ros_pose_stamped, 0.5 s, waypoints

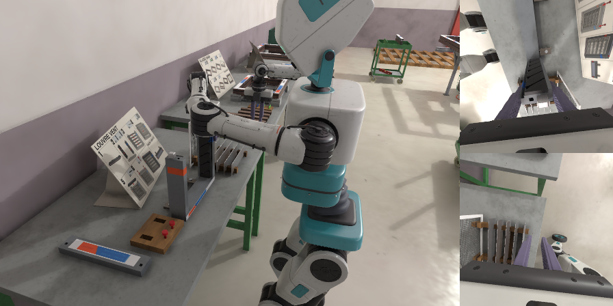R 340 -433 185, 0 0 -100, -100 -1 0, 26. L 486 -138 217, 0 -25 -97, 100 -1 0, 66. Base. Camera 47 966 772, 26 -84 -47, -95 -30 2
right_pose: {position: {x: 0.3396, y: -0.4330, z: 0.1849}, orientation: {x: -0.712, y: 0.703, z: -0.001, w: 0.000}}
right_gripper: {position: 0.0258}
left_pose: {position: {x: 0.4861, y: -0.1378, z: 0.2172}, orientation: {x: 0.704, y: 0.699, z: -0.089, w: 0.089}}
left_gripper: {position: 0.0659}
base: {forward: 0.0000, left: 0.0000, turn_left: 0.000}

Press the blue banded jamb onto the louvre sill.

right_pose: {position: {x: 0.3405, y: -0.4332, z: 0.1847}, orientation: {x: -0.712, y: 0.703, z: -0.001, w: 0.000}}
left_pose: {position: {x: 0.4867, y: -0.1360, z: 0.2105}, orientation: {x: 0.704, y: 0.700, z: -0.088, w: 0.085}}
left_gripper: {position: 0.0949}
